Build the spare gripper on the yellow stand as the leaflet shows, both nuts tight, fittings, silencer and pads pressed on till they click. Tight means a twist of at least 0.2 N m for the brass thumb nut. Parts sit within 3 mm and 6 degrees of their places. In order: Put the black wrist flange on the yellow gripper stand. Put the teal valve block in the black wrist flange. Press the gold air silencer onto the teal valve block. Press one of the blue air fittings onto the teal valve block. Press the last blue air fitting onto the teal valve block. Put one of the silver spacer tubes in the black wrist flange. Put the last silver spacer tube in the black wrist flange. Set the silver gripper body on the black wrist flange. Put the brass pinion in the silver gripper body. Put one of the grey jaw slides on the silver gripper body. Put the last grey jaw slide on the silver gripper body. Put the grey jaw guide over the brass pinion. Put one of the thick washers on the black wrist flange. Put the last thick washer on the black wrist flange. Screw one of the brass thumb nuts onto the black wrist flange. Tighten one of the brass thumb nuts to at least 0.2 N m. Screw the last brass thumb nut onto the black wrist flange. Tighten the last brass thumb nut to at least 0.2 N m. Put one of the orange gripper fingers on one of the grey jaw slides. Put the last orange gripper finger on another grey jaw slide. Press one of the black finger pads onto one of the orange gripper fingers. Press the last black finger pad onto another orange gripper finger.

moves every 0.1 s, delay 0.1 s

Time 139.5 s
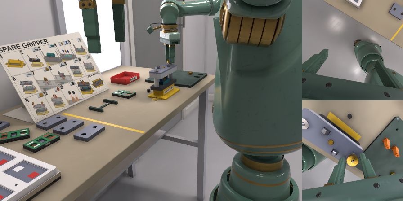C521 R517573555499600500462500593034e584517583 L477524383500600500526500596110e529461333

R501500500500449500500
R501500500500446500500
R500500500500446500500
R500499500500446500500
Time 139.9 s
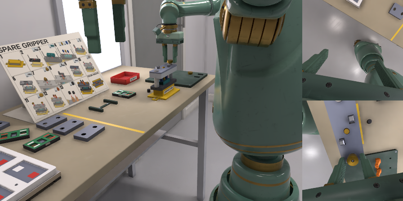C521 R517573555500600499408500540034e584517583 L477524383500600500526500596110e529461333

R500499500501445500500
R500500500501445500500
R501500500500446500500
R501500500500446500500
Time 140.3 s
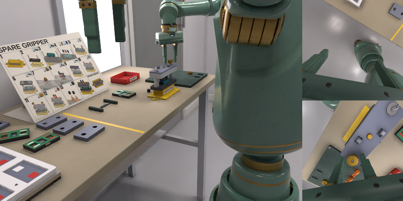C521 R517573555501600500414500449034e583517583 L477524383500600500526500596110e529461333

R501500500500446500500
R500499500500446500500
R500499500500446500500
R500500500500446500500
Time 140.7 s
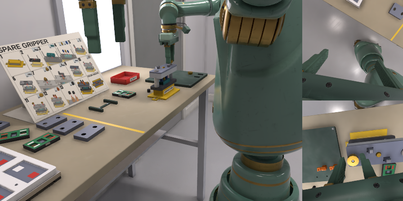C521 R517573555501600500479500402034e583517583 L477524383500600500526500596110e529461333

R500500500500446500500
R500500501500446500500
R501500501500446500500
R501500500500446500500e500497500
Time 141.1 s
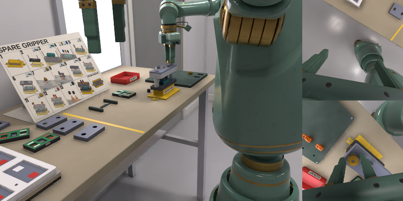C521 R517573555501600501549500413034e583517583 L477524383500600500526500596110e529461333

R500499499500446500500
R500499500500445500500
R501500500500445500500
R501500500500446500500
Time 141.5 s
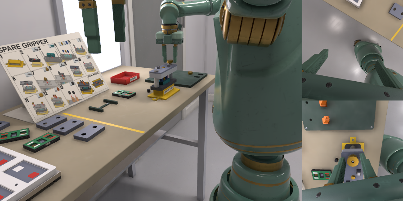C521 R517573555500600501599501489034e584516583 L477524383500600500526500596110e529461333

R500500500500446499500
R500500499500446499500
R500499499500446500500
R501499500500447500500
